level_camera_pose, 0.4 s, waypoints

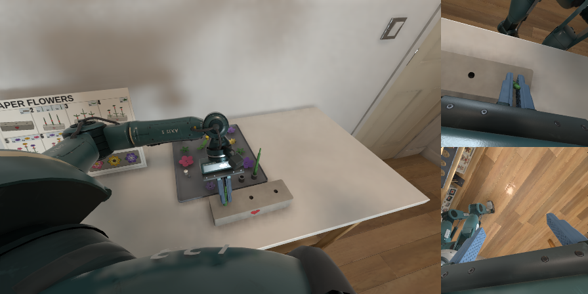R 575 208 -139, 0 100 0, 90 0 -44, 110. L 15 440 249, 13 87 -48, -97 0 -26, 7. Base. Head 26 44. Camera 1356, 0 70 72, 100 0 0
R644552215500600500590500456110 L504610312513587452403500474007 B500500500 E500500

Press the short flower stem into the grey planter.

L504610312513587452403500475031
